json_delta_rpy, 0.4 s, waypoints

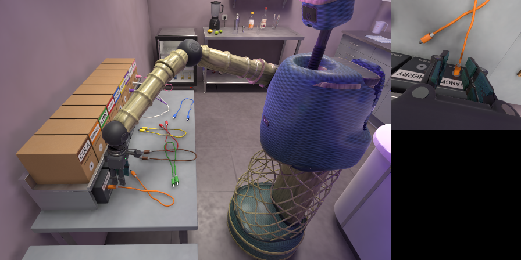R 890 171 953, 13 -2 -99, 19 98 0, 40. Base. Camera 675 780 1637, -12 -78 -61, -99 15 1

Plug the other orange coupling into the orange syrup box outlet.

{"arm": {"position": {"x": -37.2, "y": -44.9, "z": 10.0}, "rotation": {"roll": -0.1, "pitch": 0.6, "yaw": -23.8}, "grip": 0.39}, "base": {"forward": 0.1, "left": 0.0, "turn_left": 0.0}}
